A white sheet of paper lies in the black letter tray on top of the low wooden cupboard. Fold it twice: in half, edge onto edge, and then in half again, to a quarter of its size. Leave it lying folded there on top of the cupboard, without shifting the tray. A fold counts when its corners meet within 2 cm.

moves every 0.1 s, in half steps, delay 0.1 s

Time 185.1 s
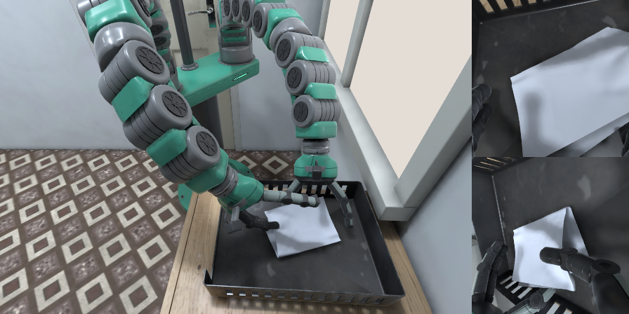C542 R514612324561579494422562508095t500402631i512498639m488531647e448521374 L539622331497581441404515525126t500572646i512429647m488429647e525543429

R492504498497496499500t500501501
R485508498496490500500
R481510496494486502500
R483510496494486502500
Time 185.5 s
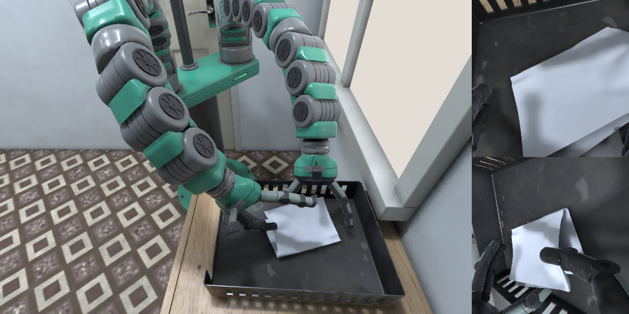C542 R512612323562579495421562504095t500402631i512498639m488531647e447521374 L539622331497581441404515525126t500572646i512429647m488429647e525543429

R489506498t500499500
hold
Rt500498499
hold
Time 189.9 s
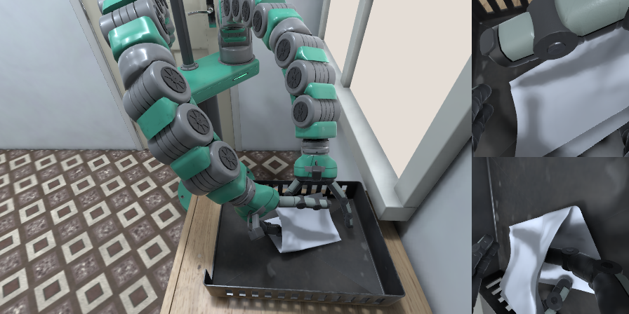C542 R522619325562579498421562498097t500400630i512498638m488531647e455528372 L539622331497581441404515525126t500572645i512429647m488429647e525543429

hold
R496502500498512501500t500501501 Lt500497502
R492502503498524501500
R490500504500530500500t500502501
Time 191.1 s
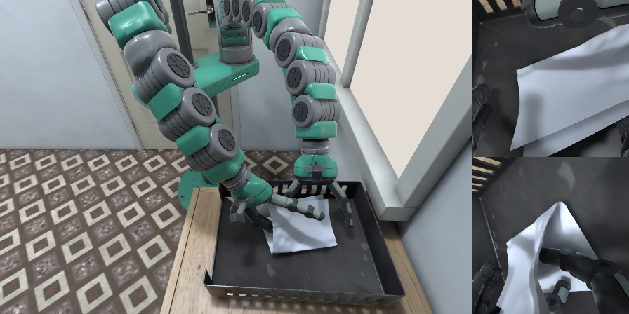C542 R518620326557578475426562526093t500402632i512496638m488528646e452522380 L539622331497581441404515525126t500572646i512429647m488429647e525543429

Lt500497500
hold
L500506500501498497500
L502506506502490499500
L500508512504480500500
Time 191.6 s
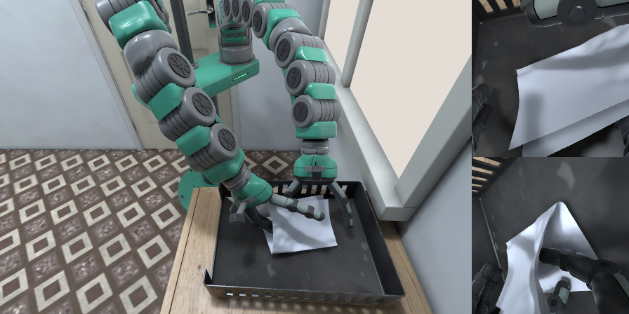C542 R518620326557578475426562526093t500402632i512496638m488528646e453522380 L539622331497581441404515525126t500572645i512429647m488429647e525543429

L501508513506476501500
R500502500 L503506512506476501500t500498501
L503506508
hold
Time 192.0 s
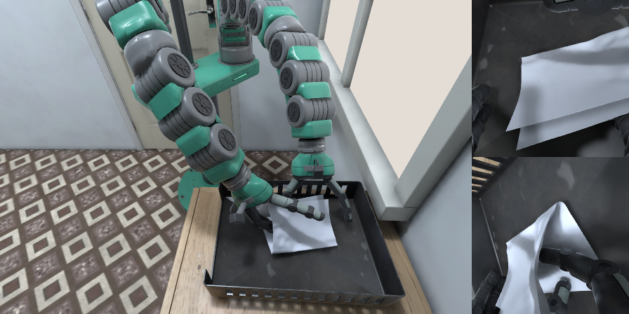C542 R518620326557578475426562526093t500402632i512496638m488528646e453522380 L539623334503583444401511511126t500572645i512429647m488429647e522541430

hold
hold
Lt500499501m500507501
Lm500520505
Lm500520504
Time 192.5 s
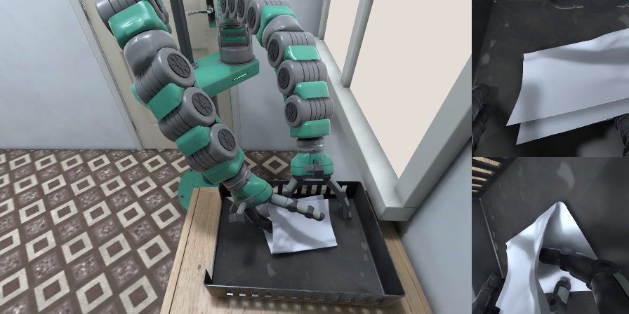C542 R518620326557578475426562526093t500402632i512496638m488527646e453522380 L539623334504583444401511509124t500571646i512429647m488432647e521541430

Lm500520503
Lm500521502
Lm500520500
Lm500520499
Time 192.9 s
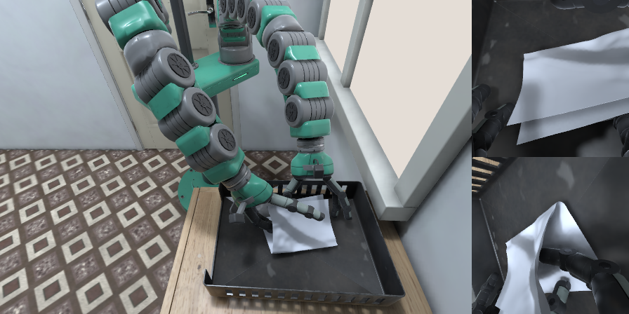C542 R518620326557578475426562526093t500402632i512496638m488527646e453522380 L539623334504583444401511509112t500571646i512429647m488457652e521541430

Lm500517498
Lm500513497
Lm500510497
Lm500507497
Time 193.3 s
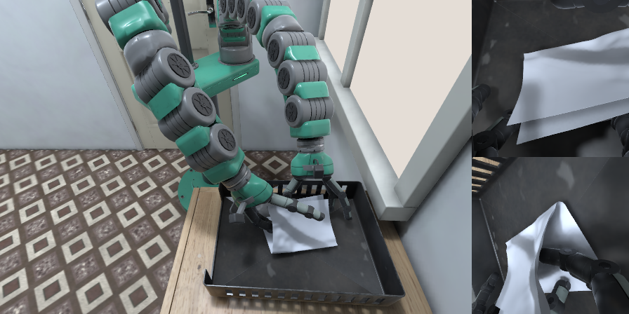C542 R518620326557578475426562526093t500402632i512496638m488527646e453522380 L539623334504583444401511509102t500571646i512429647m488477649e521541430

hold
Lm500507499
Lm500511499
hold
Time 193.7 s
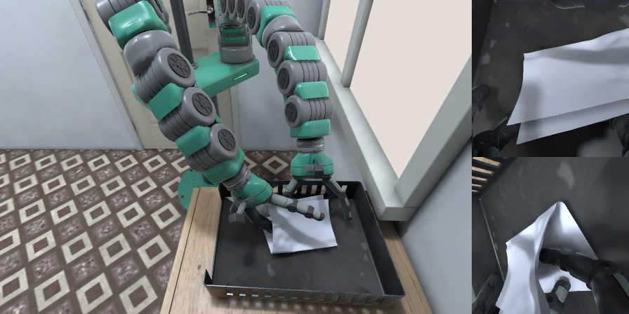C542 R518620326557578475426562526093t500402632i512496638m488527646e453522380 L539623334504583444401511509098t500571646i512429647m488484647e521541430

hold
Lm500503500
hold
L500504500501500497500
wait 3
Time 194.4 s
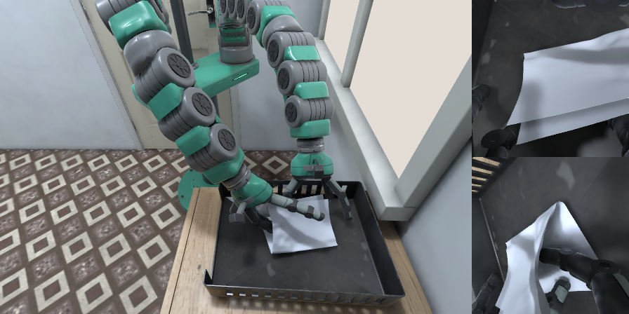C542 R518620326557578475426562526093t500402632i512496638m488527646e453522380 L539623334504583445401511508093t500571646i512429647m488492647e521541430

L500506500501500502500
L502508499500500504500
L502508499500500504500
Lm500499501
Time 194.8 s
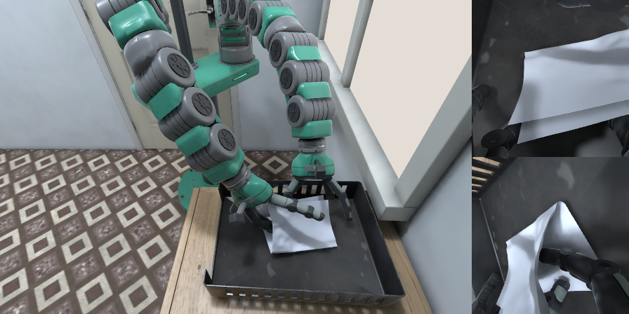C542 R518620326557578475426562526093t500402632i512496638m488527646e453522380 L540623334502583445401509508093t500570646i512429647m488493646e522541430

Lm500498502
Lm500496503
R502500499 Lm500495503
R506494498 Lm500494504
R513488499501500502500 Lm500493504
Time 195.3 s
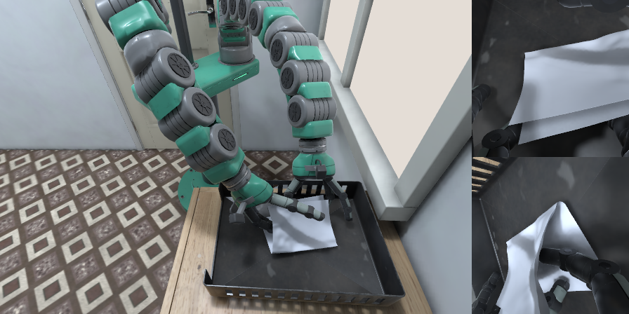C542 R518620326557578475426562526093t500402632i512496638m488528646e453522380 L540623334502583445401508508093t500571646i512429647m488493646e522541430

R514484496503500501500 Lm500492504
R511486495 Lm500491504
Lm500491503
Lm500490503
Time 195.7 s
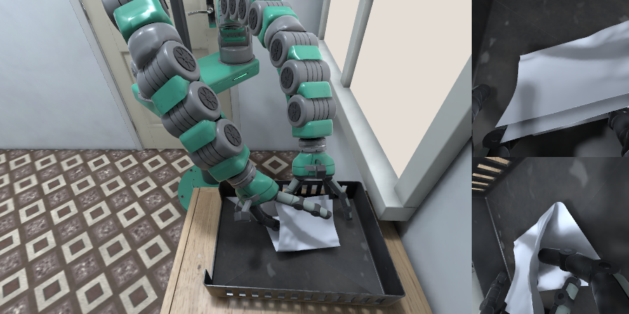C542 R521617325556579476426561527094t500402632i512496638m488531647e456520381 L540623334502583445401508508093t500571646i512429647m488493647e522541430

R500500500 L500500500
Rt500499499 Lm500489502
Lm500492502
Lm500500499
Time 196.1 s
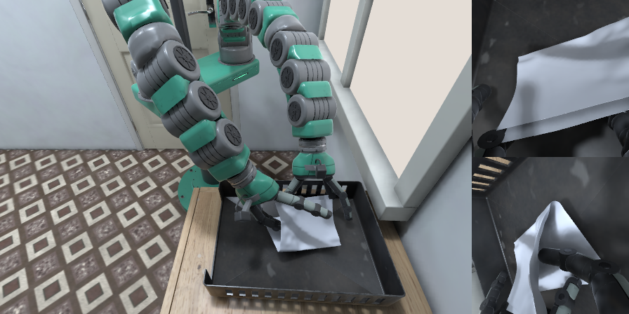C542 R521617325556579476426561527094t500402631i512496638m488531647e456520381 L540623334502583445401508508096t500570646i512429647m488486648e522541430

Lm500503499
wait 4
Lm500501499
hold
Lm500501499
R500502500 L500498500
R499506498 L501494502
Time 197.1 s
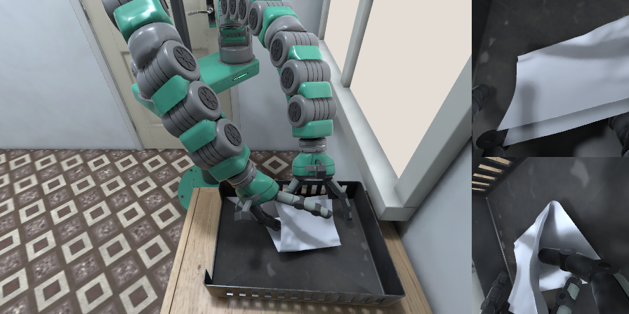C542 R521617325556579476426561527095t500401631i512496638m488531647e456520381 L540623334502583445401508509095t500570646i512429647m488488646e522541430

R497510499 L499492503
R497510499 L500492504
R497506499498500501500 L499494503
hold
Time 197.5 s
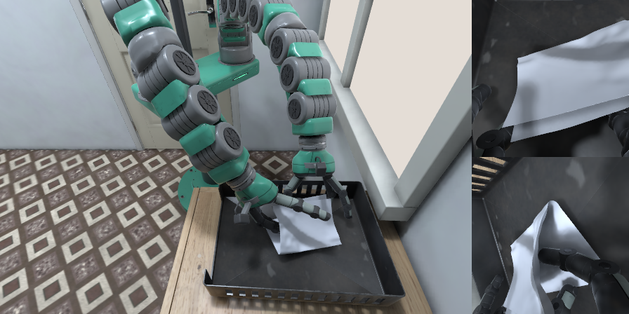C542 R520619325556579476426561527095t500401631i512496638m488531647e455521380 L540621335502583445401508509095t500570646i512429647m488488646e523540430

R500500500
hold
Lt500492501i500512500m500464502
Lt500493499i500509500m500450501
Lt500500499i500501499m500449499
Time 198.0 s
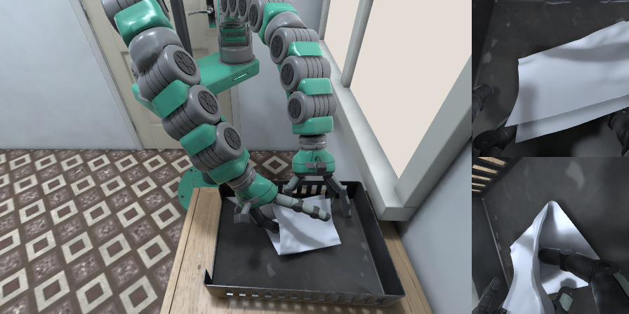C542 R520619325556579475425561526095t500401631i512496638m488531647e455521380 L540621335502583445401508509095t500567647i512434648m488475649e523540430

Lt500507498i500492499m500468497
L502496503t500506500m500482498
L505486511t500505500m500491499
L509476518t500502500
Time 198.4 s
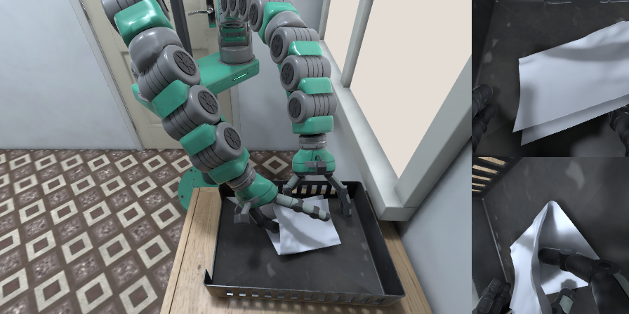C542 R520619325556579475425561526095t500401631i512496638m488531647e455521380 L540620336502583445401508509123t500571646i512430646m488431647e523539431

L509472522
R498500497500502500500 L509468525
R494500487500510500500 L508456528
R490500480500516500500 L507444529
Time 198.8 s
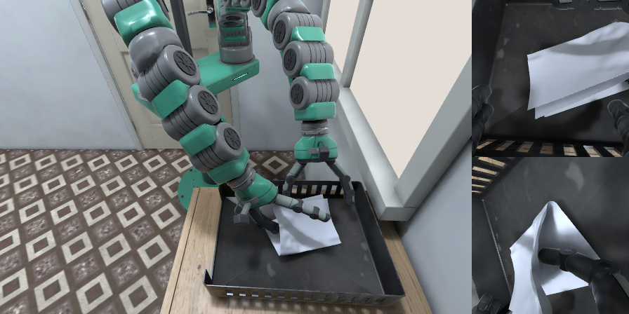C542 R520619324556579475426561527095t500401631i512496638m488531647e455521380 L542614341502583445401508509126t500572645i512429646m488429647e525532435

R491500478500518500500 L503442531
R491500478500518500500 L502438532
R491500475499518498500 L502438532
R491500475497518499500 L502446525
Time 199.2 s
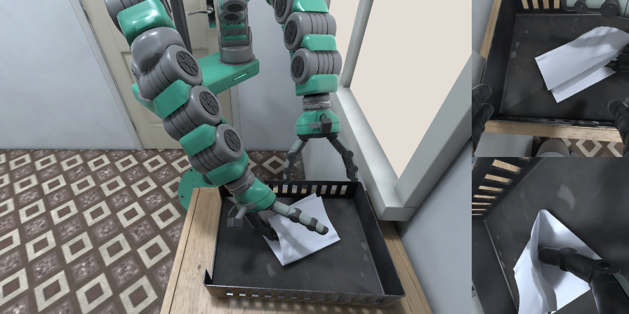C542 R518619319552579468430561537095t500401631i512496638m488531647e457521380 L542602347502583444401508508126t500572645i512429646m488429647e527520442

R491500475498516501500 L501470513
R491500478500516500500 L500494504
R492500477500516500500
R492500477500516500500
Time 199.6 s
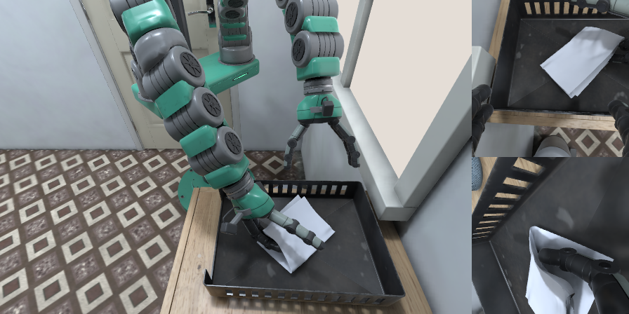C542 R516619314548579462435562545095t500401631i512496638m488531647e458521380 L543596350502583445401508508126t500572645i512429646m488429647e528514446

R491500475500516500500
R492500479500514500500
hold
R498502497
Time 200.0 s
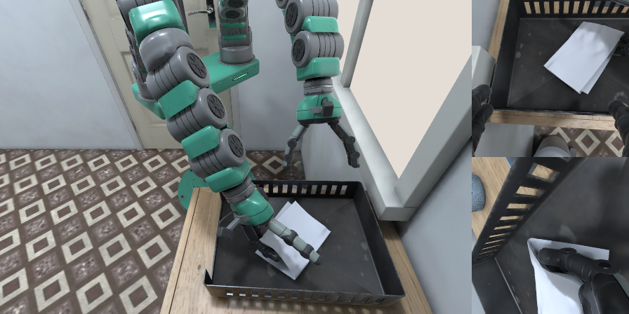C542 R514619309544579457440562551095t500401631i512496638m488531647e461521380 L543596350502583445401508508126t500572645i512429646m488429647e528514446

R500502500
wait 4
R501502502
hold
hold
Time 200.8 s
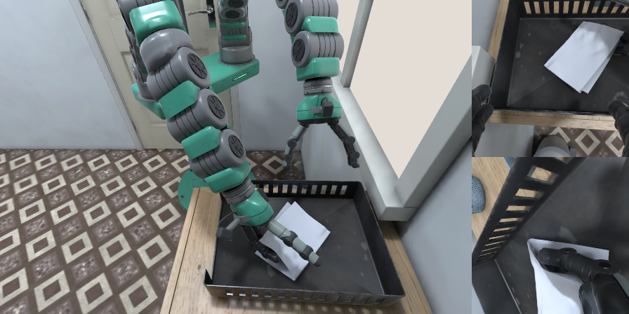C542 R514619309544579457440562551095t500402631i512496638m488531647e462521380 L542596350502583445401508509126t500572645i512429646m488429647e528514446

hold
Rt500521513i500515508
Rt500523514i500517508
Rt500523514i500516507
Rt500518508i500514503
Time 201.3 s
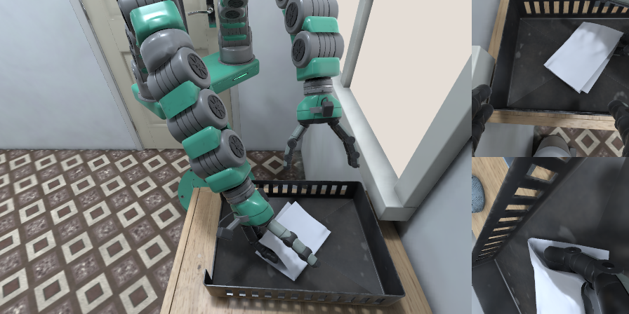C542 R514620309544579457440562551086t500415640i512505643m488531647e462522380 L542596350502583445401508509126t500572645i512429646m488429647e528514446

Rt500513505i500513502
Rt500509502i500513501
Rt500509501i500513501
Rt500509501i500512500
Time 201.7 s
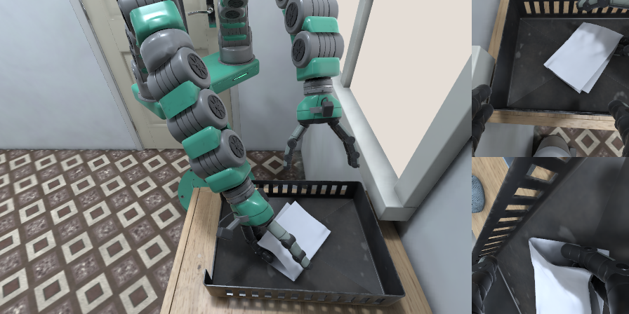C542 R514620309544579457440562551076t500433648i512521647m488531647e462522380 L542596350502583445401508509126t500572645i512429646m488429647e528514446

Rt500510500
Rt500511500
Rt500510499
Rt500511499
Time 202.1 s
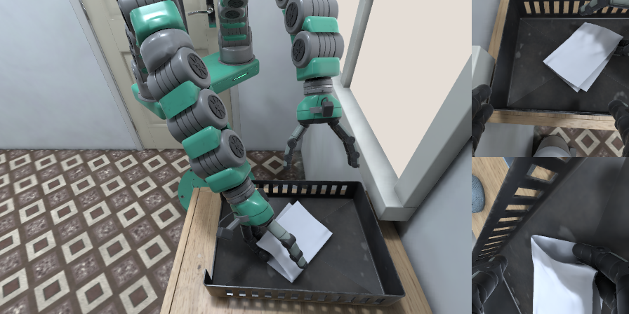C542 R514619309544579457440562551070t500445649i512532647m488531647e462522380 L542596350502583445401508509126t500572645i512429646m488429647e528514446

Rt500511498
R498500501t500510497 L499498503
R490498504499502498500 L504486517504506500500
R482496509500504496500 L507472533510512501500
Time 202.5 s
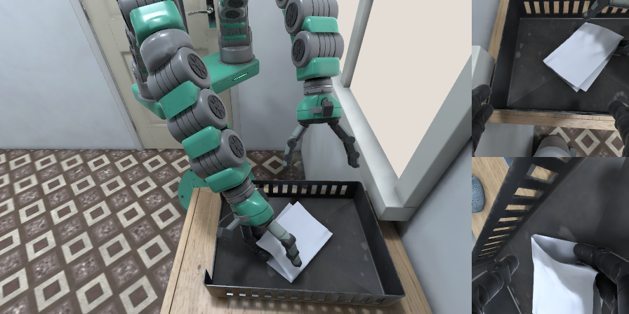C542 R514619309544579457440562551057t500458647i512532647m488531647e462521380 L542596350502583445401508509126t500572645i512429646m488429647e528514446

R482494516501506494500 L510462541513514501500
R491494520500506493500 L507460541514514500500
R504494521497504492500 L505474527510510501500
R512498523496502493500 L504488510
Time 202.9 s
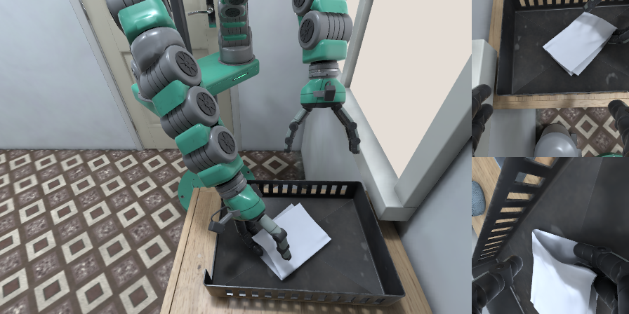C542 R511618312546577455445564553054t500461645i512533647m488531647e456520382 L544590358497588452402507518126t500572645i512429646m488429647e531508450

R515496519493502493500
R512492516489502490500
R506490510486500490500
R504490507487500487500
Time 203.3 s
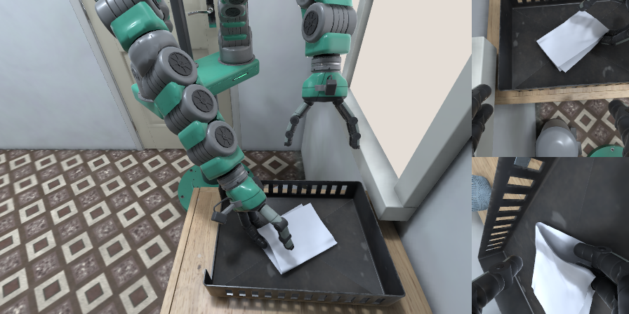C542 R514617316550571450450570550054t500461645i512533647m488531647e449523384 L544588359496588453402506520126t500572645i512429646m488429647e532507450

R499490503486500485500
R500496504491500489500 L500498500
hold
hold
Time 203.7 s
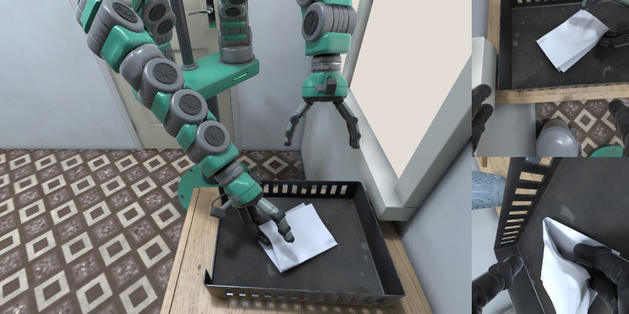C542 R514615317555562445456578544054t500461645i512533647m488531647e438532387 L544588359496588453402506520126t500572645i512429646m488429647e532507450

R499498498 L500500500
hold
hold
hold
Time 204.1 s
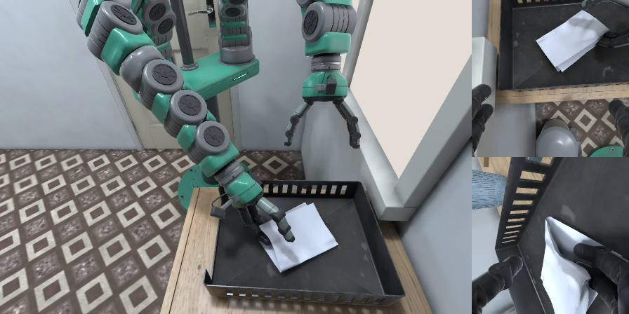C542 R514615317556562445456578544054t500461645i512533647m488531647e437533388 L544588359496588453402506520126t500572645i512429646m488429647e532507451

R496500498
hold
hold
hold
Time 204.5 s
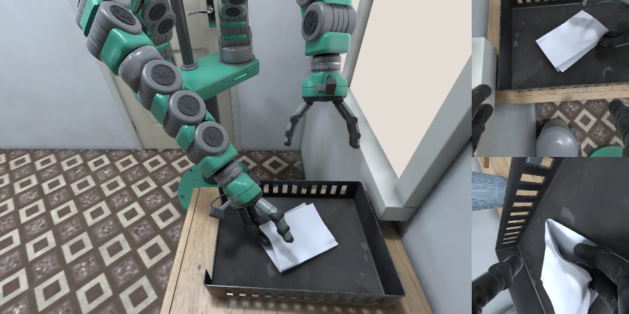C542 R514615317556562445456579544054t500461645i512533647m488531647e437533387 L544588359496588453402506520126t500572645i512429646m488429647e532507450

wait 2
L504506481499510491500
L509510461499522479500
L510514453498528475500
L509516454496528474500
